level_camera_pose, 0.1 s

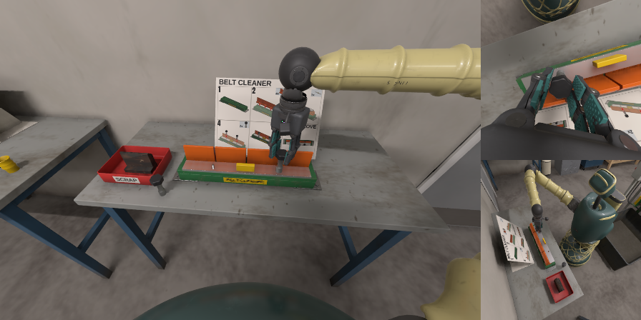R 127 342 416, 0 100 0, -79 0 62, 37. Camera 1287, 0 66 75, 100 0 0
R532585354500600500421500562037

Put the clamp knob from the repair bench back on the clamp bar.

R532586354500600500457500590028
